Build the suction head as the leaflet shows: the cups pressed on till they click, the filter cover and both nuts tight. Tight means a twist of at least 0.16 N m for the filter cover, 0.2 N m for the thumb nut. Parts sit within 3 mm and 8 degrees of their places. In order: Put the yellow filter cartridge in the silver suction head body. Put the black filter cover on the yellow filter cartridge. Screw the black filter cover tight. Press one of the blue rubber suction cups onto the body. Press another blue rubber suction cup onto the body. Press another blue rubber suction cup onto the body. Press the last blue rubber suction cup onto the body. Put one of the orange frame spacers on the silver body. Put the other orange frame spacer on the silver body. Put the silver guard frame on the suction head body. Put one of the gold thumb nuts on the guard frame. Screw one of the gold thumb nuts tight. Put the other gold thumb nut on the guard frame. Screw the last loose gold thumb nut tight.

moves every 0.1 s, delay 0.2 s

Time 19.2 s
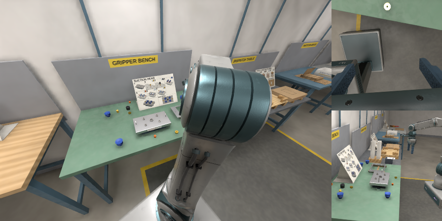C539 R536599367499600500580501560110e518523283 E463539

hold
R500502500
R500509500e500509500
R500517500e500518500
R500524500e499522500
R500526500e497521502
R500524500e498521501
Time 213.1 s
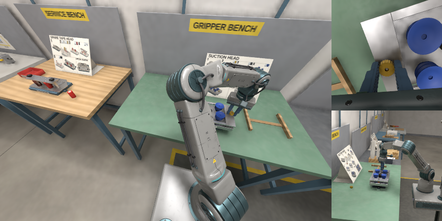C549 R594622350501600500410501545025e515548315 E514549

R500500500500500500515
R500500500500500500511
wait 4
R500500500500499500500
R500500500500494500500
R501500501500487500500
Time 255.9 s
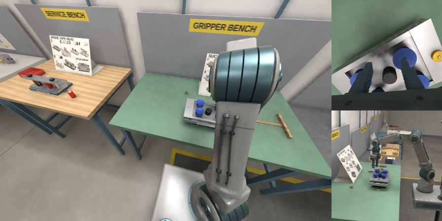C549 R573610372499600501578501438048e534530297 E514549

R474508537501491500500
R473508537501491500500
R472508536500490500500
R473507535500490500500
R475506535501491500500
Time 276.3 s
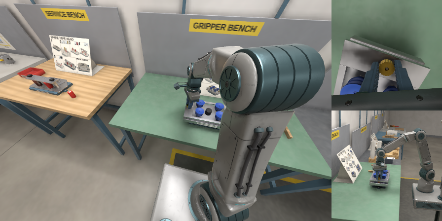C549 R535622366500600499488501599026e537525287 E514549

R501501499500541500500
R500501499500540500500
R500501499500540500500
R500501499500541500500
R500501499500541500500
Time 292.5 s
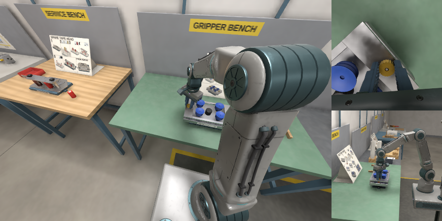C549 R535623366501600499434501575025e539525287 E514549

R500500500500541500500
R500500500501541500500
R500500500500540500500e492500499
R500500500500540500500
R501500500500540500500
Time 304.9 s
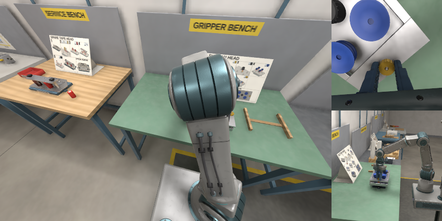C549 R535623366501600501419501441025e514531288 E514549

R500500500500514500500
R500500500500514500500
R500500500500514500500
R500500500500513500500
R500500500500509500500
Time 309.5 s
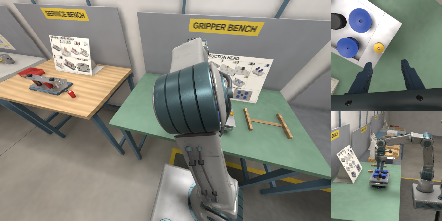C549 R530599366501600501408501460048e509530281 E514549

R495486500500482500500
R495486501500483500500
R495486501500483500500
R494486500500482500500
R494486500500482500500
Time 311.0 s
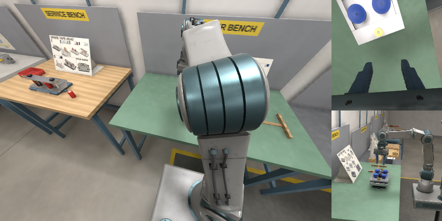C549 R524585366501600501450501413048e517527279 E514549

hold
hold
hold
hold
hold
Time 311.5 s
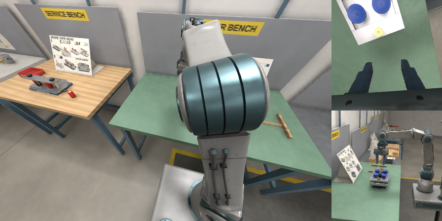C549 R524585366501600501450501413048e517527279 E514549

done
